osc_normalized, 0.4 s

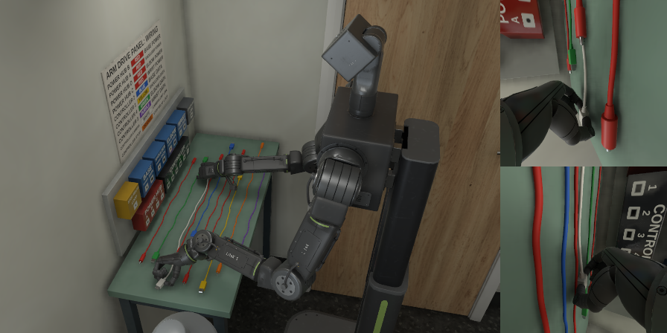R 610 -266 854, 32 -66 -69, 90 43 0, 6, tips 13 24 91, 16 50 91, 5 36 61, -8 34 55, -18 33 49. L 549 271 854, 19 71 -68, -97 26 0, 6, tips 14 -25 90, 15 -51 91, 5 -36 60, -8 -34 54, -18 -33 49. Base. Camera 19 1047 1975, 24 -76 -60, -95 -30 0

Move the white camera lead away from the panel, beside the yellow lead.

[-0.002, 0.036, 0.174, 0.000, 0.000, 0.000, 1.00, 0.003, 0.033, -0.020, 0.005, -0.029, -0.024, 0.000, 0.000, -0.019, 0.000, 0.000, -0.015, 0.004, 0.000, -0.012, -0.001, -0.036, 0.173, 0.000, 0.000, 0.000, 1.00, -0.003, 0.016, 0.012, -0.006, -0.016, 0.019, 0.000, 0.000, -0.021, 0.000, 0.000, -0.009, 0.005, 0.000, -0.014, 0.000, 0.000, 0.000]
